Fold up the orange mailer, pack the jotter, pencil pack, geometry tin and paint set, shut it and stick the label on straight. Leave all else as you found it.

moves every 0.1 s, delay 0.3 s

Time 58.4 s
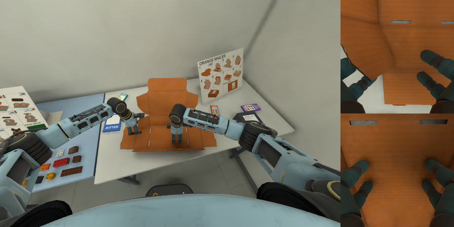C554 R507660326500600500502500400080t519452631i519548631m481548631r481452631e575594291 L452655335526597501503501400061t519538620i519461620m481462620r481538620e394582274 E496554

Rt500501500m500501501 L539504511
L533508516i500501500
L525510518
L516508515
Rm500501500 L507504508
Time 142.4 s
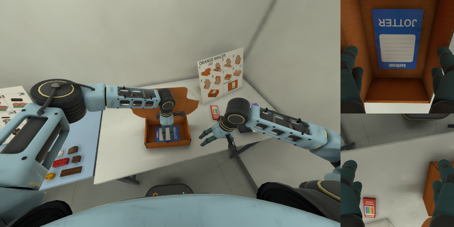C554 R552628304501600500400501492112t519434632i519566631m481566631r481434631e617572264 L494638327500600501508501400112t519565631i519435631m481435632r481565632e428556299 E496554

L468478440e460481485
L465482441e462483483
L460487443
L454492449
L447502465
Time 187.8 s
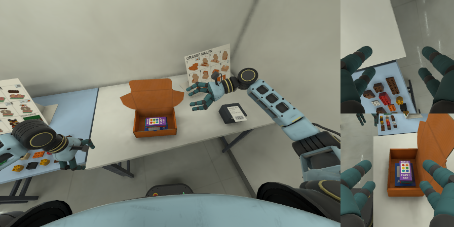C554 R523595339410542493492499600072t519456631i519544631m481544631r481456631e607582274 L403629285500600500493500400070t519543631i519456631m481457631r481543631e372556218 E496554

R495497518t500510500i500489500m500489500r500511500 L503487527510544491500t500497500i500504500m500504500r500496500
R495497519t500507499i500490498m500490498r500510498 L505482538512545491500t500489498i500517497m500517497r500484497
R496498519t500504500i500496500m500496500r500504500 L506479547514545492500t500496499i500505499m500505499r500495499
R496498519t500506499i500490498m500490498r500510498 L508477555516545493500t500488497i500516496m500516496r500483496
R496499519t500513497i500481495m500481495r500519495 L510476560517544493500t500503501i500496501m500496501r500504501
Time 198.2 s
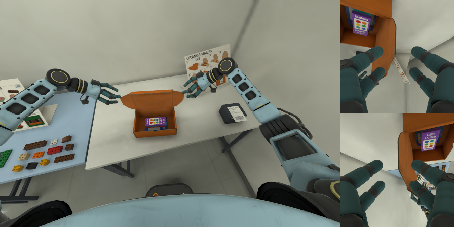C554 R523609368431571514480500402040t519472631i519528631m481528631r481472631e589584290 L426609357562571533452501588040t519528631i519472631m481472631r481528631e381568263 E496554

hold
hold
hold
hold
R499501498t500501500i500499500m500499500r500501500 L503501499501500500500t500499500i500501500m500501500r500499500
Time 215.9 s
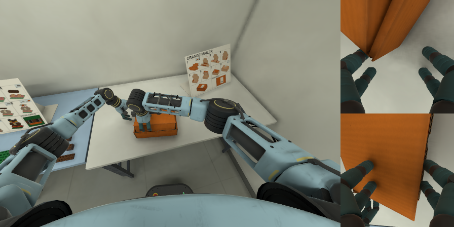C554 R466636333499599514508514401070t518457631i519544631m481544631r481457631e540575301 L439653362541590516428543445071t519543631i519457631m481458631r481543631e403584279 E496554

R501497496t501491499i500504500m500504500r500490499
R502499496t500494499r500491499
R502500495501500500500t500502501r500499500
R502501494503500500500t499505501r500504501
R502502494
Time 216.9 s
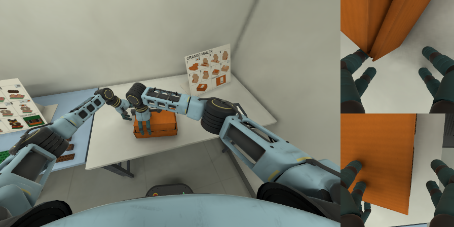C554 R467635330500600499508499400099t518441631i519556631m481555631r481441631e537575300 L438653362541590516428543445071t519543631i519457631m481458631r481543631e403584279 E496554

R502516495t500502500i500500499m500501500r500505500
R502515496t500501499i500501498m500501498r500502499
R502514496t500498500i500506499m500505499r500497500
R502512497t500495499i500508499m500508499r500496499
R501509498i500509500m500509500r500496500
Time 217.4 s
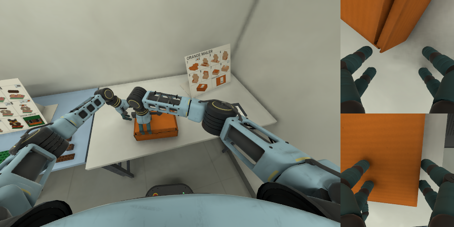C554 R467638329500600501508501400074t519452632i519542633m481542633r481453633e538577300 L438653362541590516428543445071t519543631i519457631m481458631r481543631e403584279 E496554

Rt500496499m500507499r500496499
R501505500t500497500i500505500r500496500 L501500500
Rm500503499
hold
Rt500499500i500502499m500502500r500496500
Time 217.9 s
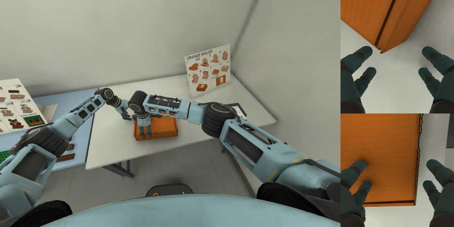C554 R466642328499600501508501400087t519447631i519551632m481551632r481450632e538579300 L438652362541590516428543445071t519543631i519457631m481458631r481543631e403584280 E496554

R507498500t500510500i500486499m500485500r500509500 L502495502501503502500t500495500i500505500m500504500r500496500
R517484500t500520499i500471498m500471498r500524499 L504485508502509505500
R533476500501500500500t500529498i500458494m500458494r500539495 L508475513504514507500t500495500r500496500
R551477498508499501500t500528496i500460490m500460490r500540491e560494512 L511466516505515507500t500495500i500505500m500504500r500495500
R565487496514499502500t500529492i500463485m500463485r500537485e574496508 L513462515505515507500t500495500i500505500m500505500
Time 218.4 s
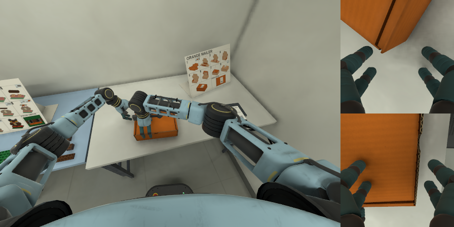C554 R467642328499600502508502400082t519450632i519548632m481548632r481451632e538579299 L439652362541590516427543447067t519541631i519458631m481459631r481542631e404584280 E496554

R563496495516499502500t500503501i500503503m500503503r500499502 L510465513504512506500t500495500i500505500r500495500
R542499496t500499503 L507477508t500495500i500505500m500505500r500495500
Rt500498503i500507506m500504505r500498504 Lt500495500i500505500m500505500r500495500
Rt500499501i500509503m500508503r500493503 Lt500495500i500505500m500505500r500495500
R501500499t500499501 L499499499t500495500i500505500m500505500r500495500
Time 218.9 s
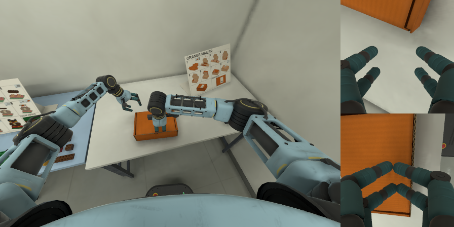C554 R487635327497599516509516402007t519483628i519506625m481508626r481490626e561577302 L442639368535593514414538465053t519534631i519465631m481465632r481536631e407578285 E496554

Ri500506502 Lt500495500i500505500m500506500r500495500
Lt500495500i500506500m500506500r500494500
Lt500495500i500506500m500506500r500494500
Lt500495500i500506500m500506500r500494500
Lt500495500i500506500m500506500r500494500
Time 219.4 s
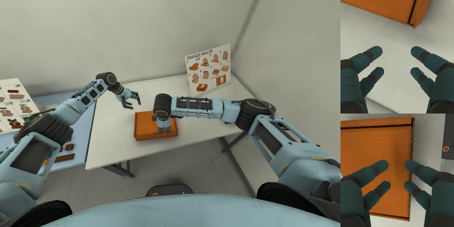C554 R490635327497598518509518402024t519480631i519520631m481519631r481481631e567577302 L442638369535593514414537466037t519525631i519472631m481473632r481528631e408577286 E496554

Lt500495500i500506500m500506500r500494500
R507500499502500501500 L502496500500501501500t500495500i500506500m500506500r500494500
R518500499506500501500 L504490502501503501500t500495500i500506500m500506500r500494500
R535502498510500502500 L507481506501506503500t500495500i500506500m500506500r500494500
R553503498514499502500 L509471508502509504500t500495500i500506500m500506500r500494500
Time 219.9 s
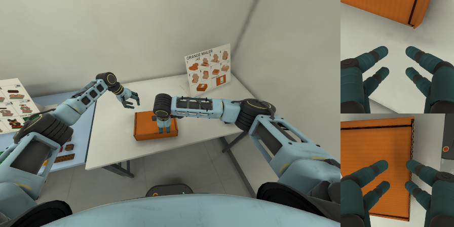C554 R490635327497598518509518402024t519480631i519520631m481520631r481480631e567577302 L442638369535593514414537466023t519519631i519480631m481480632r481521631e408577286 E496554

R564505496517499503500 L511463509503511505500t500495500i500506500m500506500r500494500
R570506495518499502500 L512459507503513506500t500497499i500505498m500505498r500495498
R571506495518500502500 L512458504503514506500t500492496i500513494m500514494r500487494
R570507495518500502500 L511459500503516507500t500499500i500501500m500501500r500498500
R570507495517500502500 L511462492503518507500
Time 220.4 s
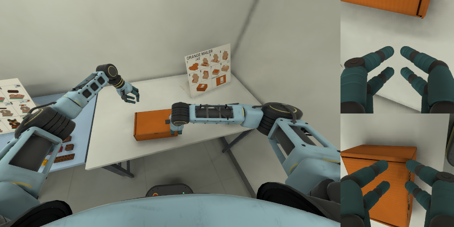C554 R508637327494594535509535407024t519480631i519520631m481520631r481480631e583576297 L445628372532594512409534476007t519511631i519488631m481488632r481512631e411573289 E496554

R570508495518499502500 L510465483504521508500
R570507496518499502500 L508474473503523509500
R570507496518499502500 L506485465503524509500
R570507496519500502500 L503497460502524509500e477501487
R570508495520500502500 L501507459501523508500e477504485
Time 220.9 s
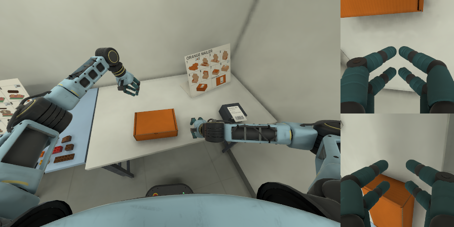C554 R536639326491582557508558419024t519480631i519520631m481520631r481480631e609572278 L449612370525596510403525501003t519510631i519491631m481491631r481510631e411566292 E496554

R570507495521500502500 L499515459500522507500e479506485
R570507495521499502500 L498521461500522507500e481507485
R570507496522499502500 L498525465500523507500
R570507496524499502500 L498528468499524507500
R570506497528499502500 L499527475499525508500
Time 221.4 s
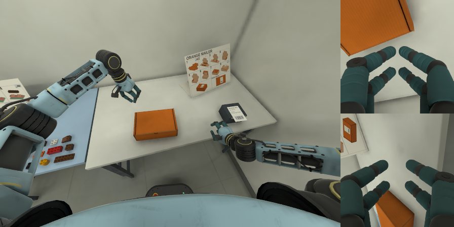C554 R565642326488562577505578438024t519480631i519520631m481520631r481480631e623562254 L450613355515599507407512533003t519510631i519490631m481490631r481510631e402567287 E496554

R568504498532499503500 L500525484498526508500
R562503504534498504500 L500520492498526508500
R554503511535498505500 L501514499498527508500
R537501513528498504500 L501508501498522506500
R519500509518499502500
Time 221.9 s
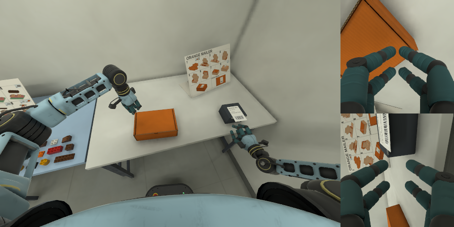C554 R595644326487530595503595470024t519480631i519520631m481520631r481480631e625559247 L449623345506600503423503564004t519510631i519490631m481490631r481510631e398570283 E496554

R506498504 L500501499
hold
hold
hold
hold
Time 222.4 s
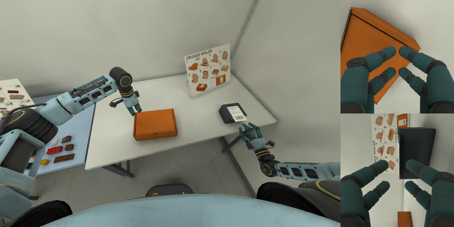C554 R607644329484501599500600499024t519480631i519520631m481520631r481480631e621571253 L450626345500600500439500580004t519510631i519490631m481490631r481510631e401570285 E496554

hold
R498499499 L498500499
R497498499 L497500499
hold
hold
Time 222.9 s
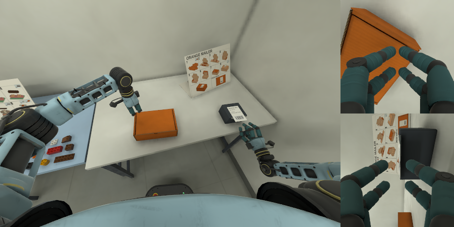C554 R607644330484500599500600500024t519480631i519520631m481520631r481480631e621571254 L450626345500600500439500579004t519510631i519490631m481490631r481510631e401570286 E496554

hold
R497502511t500504500i500496500m500496500r500504500
R496504523t500506498i500491497m500493498r500508498e494508513
R495504529t500504500i500496500m500496500r500503500e492511517
R495502527t500506498i500491497m500492498r500508498
R496500521t500503501i500498501m500498501r500502501
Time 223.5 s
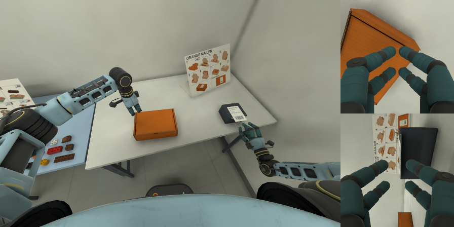C554 R606644330484500599500600500023t519480631i519520631m481520631r481480631e621571254 L449627345500600500439500579004t519510631i519490631m481490631r481510631e401570286 E496554

R496499516t500504501i500497501m500498501r500503501
R497499510i500498501m500498501r500502501
Rt500504501i500497501m500497501r500504501
Rt500506500i500495500m500496500r500505500
Rt500506499m500496500r500505500
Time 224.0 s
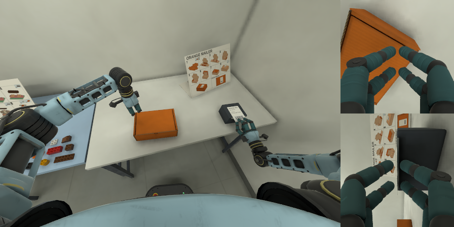C554 R605646341484500599500600500008t519488631i519512630m481513630r481487631e618574259 L449627345500600500439500579004t519510631i519490631m481490631r481510631e401570285 E496554

Rt500505499i500495500m500495500r500505500
R500499498t500501499m500495500r500504500
R500498496t500503498i500496498m500497498r500504498
R500496494t500512494i500483491m500485492r500517491
R501493490t500520489i500471481m500473482r500528481
